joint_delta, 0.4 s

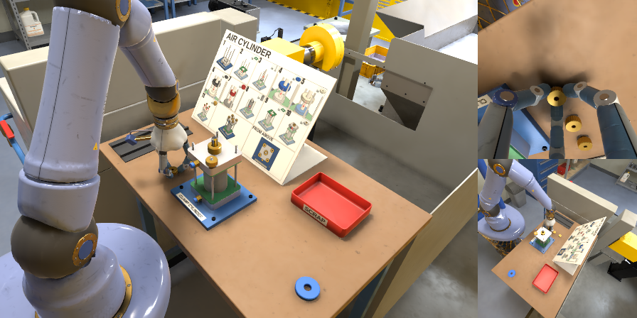R joints -22 27 10 117 -8 36 8, 408 204 16, 0 0 -100, 87 49 0, 21, tips 0 -19 146, 15 8 145, -16 9 145. Torso joints 514. Base. Camera 1 -407 646, 57 52 -64, 69 -72 3

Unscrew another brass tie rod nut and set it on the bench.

R500500500500500500500485t500514493i486492492m515489491 B500500500
